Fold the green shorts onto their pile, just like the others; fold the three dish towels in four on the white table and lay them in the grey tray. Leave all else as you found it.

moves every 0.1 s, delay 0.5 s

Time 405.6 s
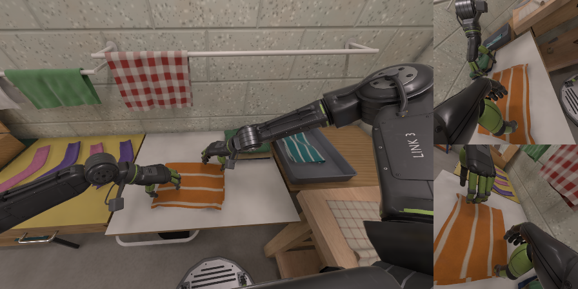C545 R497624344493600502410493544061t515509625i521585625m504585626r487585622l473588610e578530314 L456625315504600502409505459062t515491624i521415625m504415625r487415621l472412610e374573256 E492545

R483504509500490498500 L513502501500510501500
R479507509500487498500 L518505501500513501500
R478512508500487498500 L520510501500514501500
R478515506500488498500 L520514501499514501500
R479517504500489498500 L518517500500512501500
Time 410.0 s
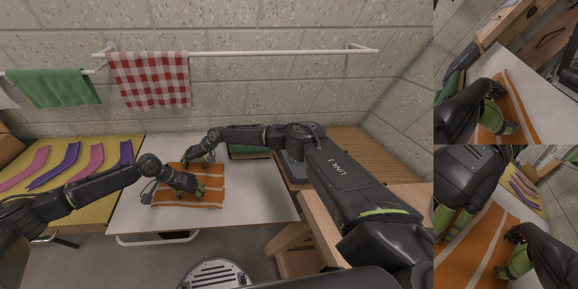C545 R475643355499600501400499503065t515507624i521586625m504587625r487587622l473589609e559567321 L474643317501600501400501504065t515493625i521414625m504413625r487413621l473412610e391586275 E492545

Lt499500500
L500502499
hold
Li500499499m500499500
hold
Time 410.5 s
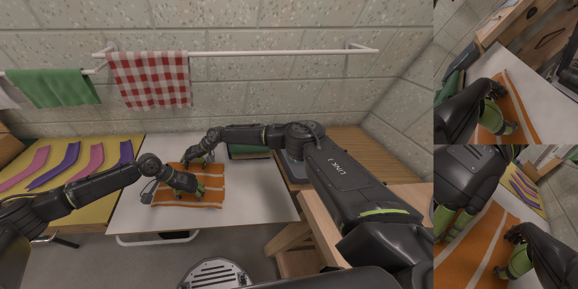C545 R475643355500600501400500504065t515507624i521586625m504587625r487587622l473589609e559567321 L474643317502600500400502504065t515493624i521413626m504413625r487413621l473412610e391586275 E492545

hold
Rt500502500i499500500r500494500l500495500
Rt500509500i500496500m500498500l500495500 Lt500501500i501499500m501500501
R502504499500500500500t501516499i500492500m500495500l500496499 L501503499
Rt501521498i500489500m500493500l499500498
Rt501520497i500489499m500492499r500496500l499498498 L500503499t500498500i500502500r500506500l499505500
R501504498t501514498i500489499m500492500r500493500l499495499 Lt500491500i500505501m500502500l499505500
Rt500504500i500492499m500493500r500491500l500492500 Lt501485499i499509500m500504499l499503499
Rt499498501m500495500r500492500l500492500 Lt501484499i499509500l499499498
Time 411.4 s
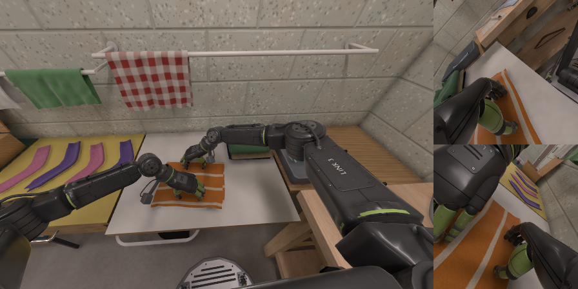C545 R475643355500600501400500504061t515509624i521585625m504586625r487582622l473582611e559567321 L474643317501600500400501504065t515493624i521413625m504413625r487413621l473412610e391586275 E492545

Lt501484498i500511499m500506499r500503500l500501498
Rt499494501i500501500m500501500r501500500l500501500 L500502498t500491499m500506500r500506500l500504499
Rt499488502i500505501m500504501r500506500l500506500 Lt500497500r500507500l500506500
Rt499486502i500507501m500505501r500508500l500508500 L500503499t500502501m500504501r500507500l500507500
Rt500486502i500507501m500505501r500507500l500506500 Lt500503501r500505500
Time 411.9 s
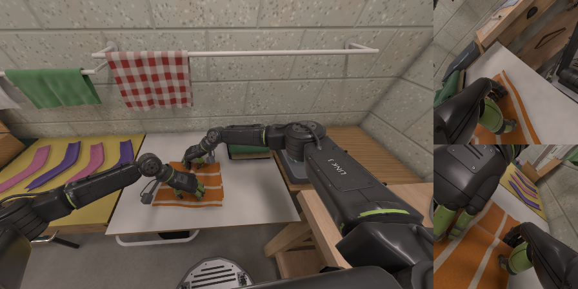C545 R475643355499600501400499504028t516530622i521572625m504574625r487574622l473575609e559567320 L474643317501600500400501503054t515485624i521417625m504416625r487419621l473419611e391586275 E492545

Rt500488501i500506501m500504501 L499503499t500503501i500502501r500504500l500504500
Rt500489500i500504500m500503500 Lm500502500
Ri500503500 Lt500503500r500502500l500502500
Rt501496500i500501500m500500501r500498500l500499500 Li500502500
Rt501502500i500499500m500500501r500494500l500495500 Lt500505500i500499500m500499500r500497500l500497500
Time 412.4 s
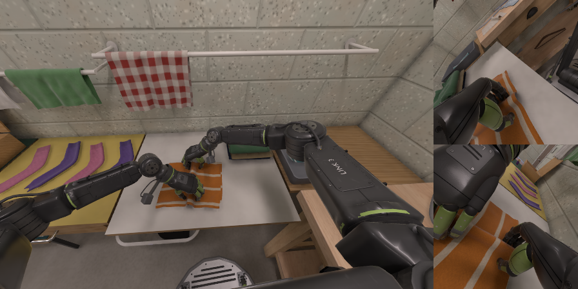C545 R475643355499600501400499504040t515522624i521576625m504577625r487577622l473579609e559567320 L474643317501600500400501504036t516475623i521425624m504423625r487427622l472426609e391586275 E492545

Rt501512499i500495499m500498499 Lt500508500i500496500m500496500r500491500l500491500
Rt501520497i500491499m500496499 Lt500509500i500494500m500494500r500489500l500490500
Rt502522497i500490499m500495499 L499503499t500508500i500494500r500492500l500492500
R501504498t501514498m500495500r500498500l500497500 Lt500506501i500493501m499495501r500496500
Rt500504500m500496500r500495500l500495500 Lt500505501i500494501
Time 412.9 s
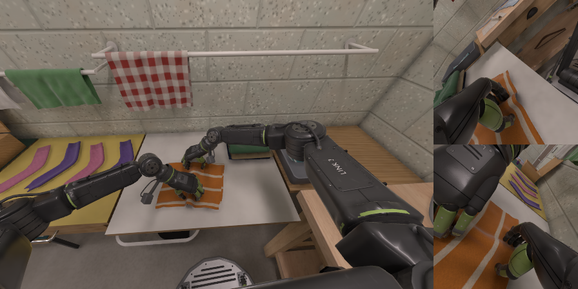C545 R475643355499600501400499504052t515512624i521579625m504579625r488579622l473580609e559567321 L474643317502600500400502504038t515478624i521426625m504425625r487431622l472429609e391586275 E492545

Rt499497501m500497500r500494500l500494500 Li500494501
Rt499496501i500498500 Lt500498500i500499500m500499500r500506500l500506500
R503504499t499493502i500500501m500500501r500501500l500501500 Lt500491500i500504500m500502500
Rt499490502i500504501m500503501r500505500l500505500 L500502499t501484498i500508499m500504499
Rt499488502i500505501m500504501r500507500l500507500 Lt501480497i500510499m500505499
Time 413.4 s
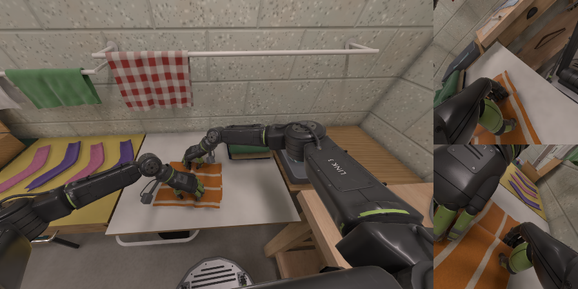C545 R475643355499600501400499504023t516534621i521570624m504573624r488573622l473575609e559567320 L474643317502600500400502504052t515487624i521421625m504419625r487419622l472417610e391586275 E492545

Rt500488502i500506501 L500503499t501486498i500509499m500505500r500503500l500502500
Rt500488502m500503501 Lt500496500m500504500r500504500l500504500
Rt500489501i500505500 Lt500502501r500505500l500506500
R502505498t500490500m500502500 L499503499t500504501m500502500r500505500l500506500
Rt500491500m500502500 Lt500504501i500501501
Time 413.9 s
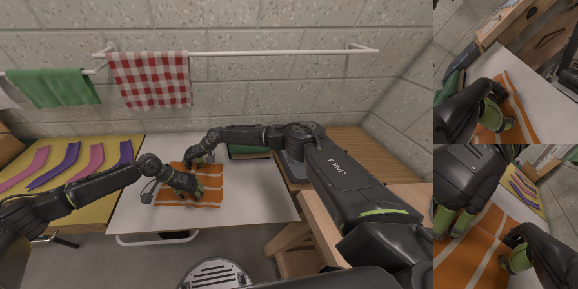C545 R475643355499600501400499504026t515529623i521570625m504571625r488570622l473572609e559567320 L474643317501600500400501504046t515482624i521422625m504420625r487425622l472423609e391586275 E492545

R503504498 Lt500504501
Rt500499500m500501500r500495500l500496500 L499504499t500504501
R502504498t501510499i500496500m500498500 L499504499t500505501i500498501m500499501r500497500l500497500
Rt501518497i500491499m500495499 L499503499t500508501i500495500m500497501r500493500l500493500
Rt502521496i500489498m500494499 Lt500510500i500493500m500496500r500491500l500491500
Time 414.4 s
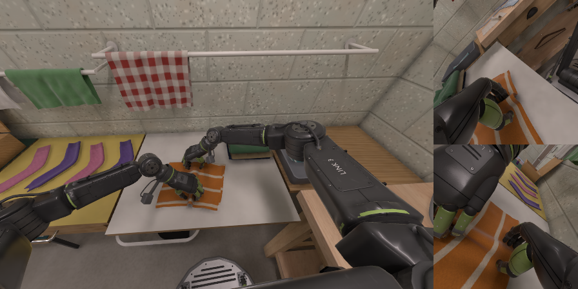C545 R475643355500600501400500504042t515518624i521576625m504575625r488575622l473577609e559567321 L474643317502600500400502504028t516471623i521429624m504427624r487431622l472430610e391586275 E492545

Rt501515497i500491499m500495499r500498500l500497500 Lt500509500
Rt500506499m500496500r500497500l500496500 Lt499508500i500494500m500497500
R502503498t499498502i500498501r500496500l500495500 Lt499507501i500494501
R502504498t499494503m500498501r500495500l500495500 Lm500498501
Rr500497500 Lt500500501i500498501m500499501r500506500l501505500
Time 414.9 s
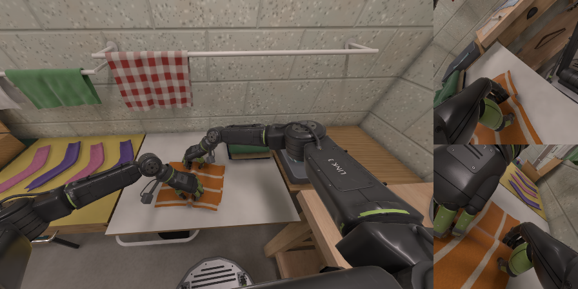C545 R475643355499600501400499504029t516528622i521572625m504573624r488570622l473573609e559567320 L474643317501600500400501504034t515476624i521429625m504426625r487427622l472426610e391586275 E492545

Rt500494502i500502501m500501501r500501500l500501500 Lt501489499i500504500m500502500
Rt500491502i500504501m500503501r500505500l500505500 L500503498t502481497i500508499m500504499
Rt499489502i500505501m500504501r500506500l500506500 Lt502479496i500511499m500506499l500502500
Rt499489502i500505501l500505500 Lt501487497m500505499r500503500l500503500
Rt499489502i500505501m500503501 Lt500497500m500504500r500504500l500505500
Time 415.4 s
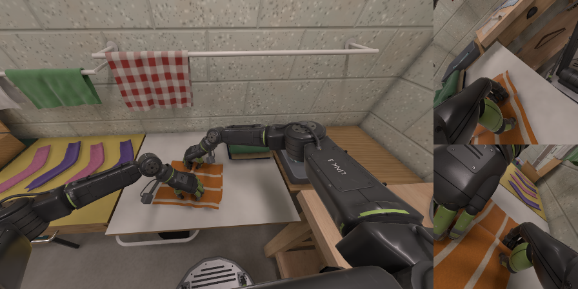C545 R475643355499600501400499504017t516534622i521566624m504567624r488565622l473567609e559567320 L474643317501600500400501504047t515485624i521423625m504423625r487423622l472421610e391586275 E492545

R502504498t500489501i501505501m500503501 Lt499504502i500502500r500505500l500505500
Rt500489501 L499503499t499506502r500504500l500504500
Rt500490500i501504500m500502500 Lt499505502i500500501m500501501r500504500l500503500
Lt499504501
R502504498i500503500 Ll500502500
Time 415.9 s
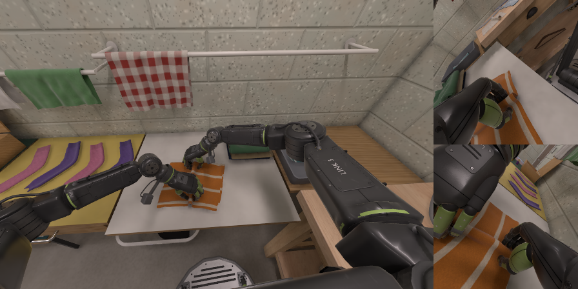C545 R475643355499600501400499504025t515529624i521568625m504569625r488571622l473572609e559567320 L474643317501600500400501504019t517464621i521432625m504428624r487429622l473427610e391586275 E492545

Rt500500501i499500500r500495500l500495500 Lm500502500r500502500l500502500
Rt501509499i500496499m500498499
Rt501517497i500492499m500496499 Lt500502500m500501500
Rt502520495i500490498m500495499
Rt501513497r500499500l500498500
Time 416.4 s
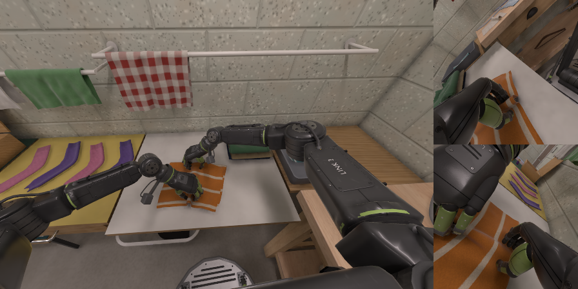C545 R475643355499600501400499504037t515520624i521572625m504571625r488571622l473574609e559567320 L474643317502600500400502504022t515469624i521434625m504431625r487436622l473433610e391586275 E492545

Rt500504500m500497500r500497500l500497500 Lt500501501
Rt500501501i500497500m500497500r500496500l500496500
Rt500499501 L499504499
Rt500498501i500499501m500499501r500497500l500497500 Ll500501500
Ri500499501m500499501r500497500l500497500 Lm500501500r500501500
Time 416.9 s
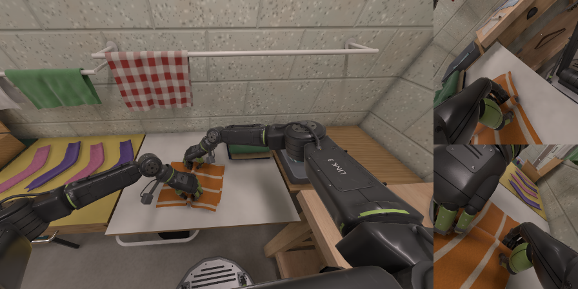C545 R475644355500600501400500504015t516536621i521564624m504567624r488566622l473569609e559567320 L474643317502600500400502504024t515472624i521434625m504432625r487438622l473435610e391586275 E492545

Rt499498501
Rt499498501r500498500l500498500
Ri500499500m500499500r500498500l499498500
Rt500498501
Ri500500501 Lt500497499i500502500m500501500
Rt499496501i500502501m500501501r500503500l500503500 L499503499t501492498i500504499m500502499
Rt499499500i500501500r500500499l501500500 Lt501487496i500507498m500504499
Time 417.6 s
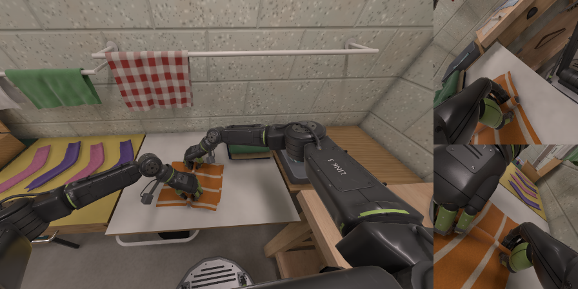C545 R475643355499600501400499504013t516535623i521561625m504563625r488560622l473562609e559567320 L474643317501600500400501504024t515471624i521434625m504432625r487439622l473436610e391586275 E492545

Rt500506499i500497499m500498500l500499500 Lt502484495i500509498m500505499
Rt501512497i500494498m500497499r500498500 L499502499t501488496i500508498l500501500
Rt501512497m500497499 Lt501492498m500503500r500501500l500502500
Rt501513495i500493498m500496499r500499500l500499500 Lt501493498i500506499r500502500
Rt501513495i500492498r500499500 L500502499t501492497m500503499l500502500
Rt501513495m500496499r500499500l500499500 Li500507498m500504499r500502500l500502500
R502504499r500499500 Lt501491497
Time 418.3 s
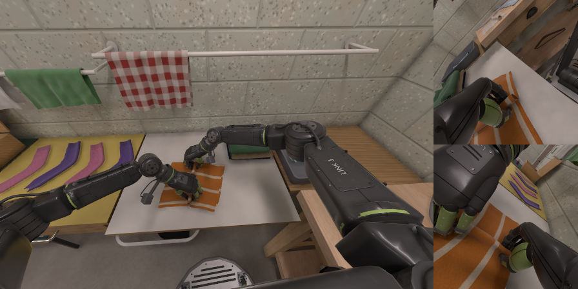C545 R475643355499600501400499504013t515534623i521561625m504563625r488560621l473562609e559567320 L474643317501600500400501504011t516462622i521438624m504435624r487439622l473436610e391586275 E492545

Rt501512495i499493498m500497499r500498500l500499500 Li499507498
Rt501511496m500497499l500499500 Lr500501500l500501500
R502503499l500499500 L500503499i499508498m500503499r500502500
R502503499i500493498l500499500 L500503499t501491497m500503499l500501500
Rt501512496r500499500l500499500 Ll500501500
Rm500496499 Lt501490496m501503499
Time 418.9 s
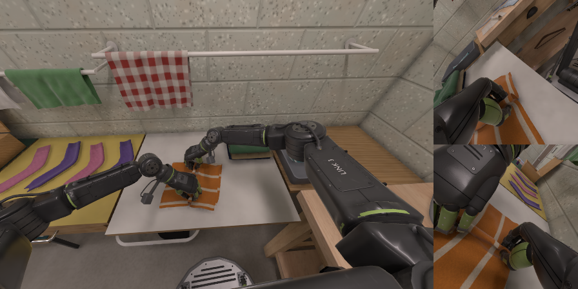C545 R475643355499600501400499504002t516541622i521558624m504559624r488557622l472559609e559567320 L474643317501600500400501504003t516458621i521441624m504439624r487441621l472440610e391586275 E492545

Ri499492498l500499500 Li500508498r500501500l500501500
Rt501512495r500499500
Rt501513495r500498500l500499500 Lm500504499
R502503499i500491497m501495499l500499500 L499502499t501489496r500501500
R502500499 L499499499l500501500
R501496499l500499500 L499495498i499509497r500502500
R500491499t501514494m500495498 L499491498m500504499
R500487499499500500500r500499500l500499500 L499487498t501488496l500501500
R500485499i499490497 L499486498
R499485499 L499486499500499501500i500510497
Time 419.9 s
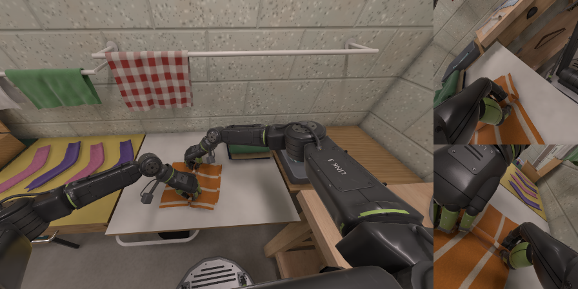C545 R475643355499600501400499504001t516542622i521557625m504558625r488555622l472556609e559567320 L474643317501600500400501504002t516458621i521442625m504441624r487443622l472442610e391586275 E492545

R499486499500500499500 L499486499t501488495m500505498r500502499l500501500
R499487500t501515494r500499500l500499500 L499487499i500511496
R499488499 L500488499t501487495
R500490499m500496498 L500490499
hold
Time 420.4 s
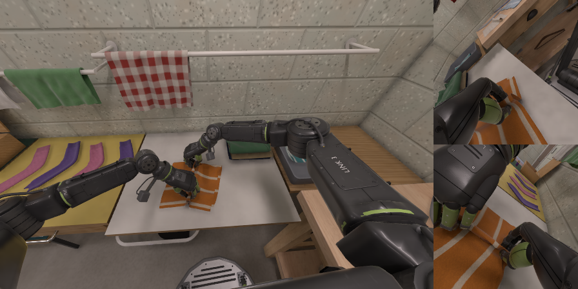C545 R475638354500600500400500503000t517541623i521557625m504557625r488553622l473555609e560565320 L473638316501600500400501503001t516457622i520441625m504441625r487444622l472443610e390584274 E492545

Lr501502500l501501500
Li499511496
hold
hold
R500493499 L501494499
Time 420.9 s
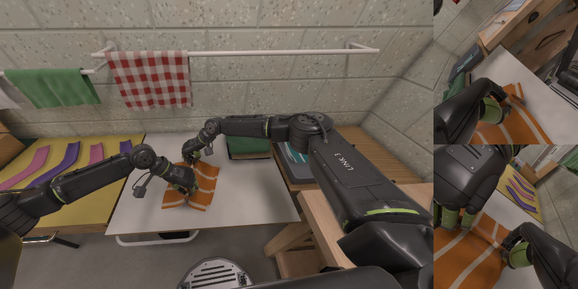C545 R474633354501600500400501503000t516541623i521557625m504557625r488553622l473554609e560561321 L472633316500600500400500503001t516457622i521441625m504442625r487445622l472444610e389581275 E492545

R500488499e498491501 L500488499
R500484499 L499484499
R498483499 L499484498
R497482499 L499483499501501500500
R496481499500499501500 L498481499
R496481499 L497481499
R496482499 L496481499
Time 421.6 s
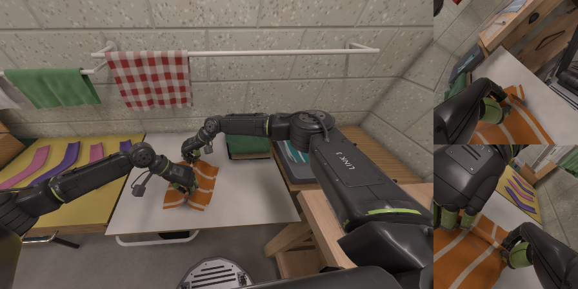C545 R474630354501600500400501504000t516541623i521557625m504556624r488552622l473554609e560559321 L472630317500600500400500503001t516457622i520441625m504442625r488445622l473445610e389580275 E492545

R494482498 L496482499500499501500
R493482499500500502500 L494483499500499502500
R492483499 L493484499500499502500
R492485499500500503500e495493500 L493485499500499503500e497488501
R492487499501500503500e495493500 L494487499500499503500
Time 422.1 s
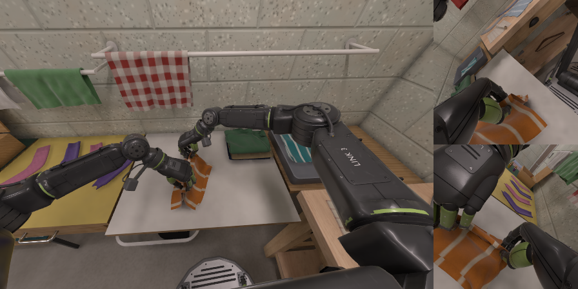C545 R472621354500600500400500503000t516541623i521557625m504556624r488552622l473554609e560554321 L471621317500600501400500504001t516457622i520441625m504442625r488446622l473445610e387577275 E492545

R494489499501500502500e496497500 L495489499
R497494499 L497493499500500502500
R500497499500501501500i500489496
L501499499
R501499499
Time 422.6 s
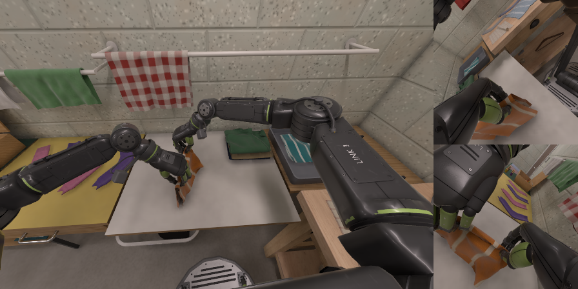C545 R468613354497600500400497503000t516542623i521557625m504556624r488552622l473554609e558550321 L467613317497600501400497502001t516457622i520441625m504442625r488446622l473445610e385572275 E492545

hold
hold
hold
hold
hold
